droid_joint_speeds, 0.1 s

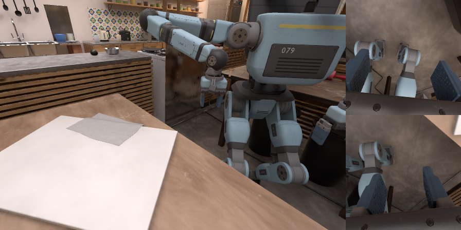R joints 2 98 -20 142 81 -73 53, 318 -414 965, 0 0 -100, -1 -100 0, 56. L joints 72 10 -81 97 72 -97 84, 509 -52 947, 0 0 -100, 0 -100 0, 94. Torso joints 291. Camera 950 -541 1244, -88 -4 -48, -6 100 3

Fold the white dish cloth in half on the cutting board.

[0.18, 0.49, -0.59, -0.26, 0.17, 0.64, -0.31, 0.66, 0.00, -0.02, 0.00, -0.02, 0.00, 0.00, 0.00, 0.00, -0.001]
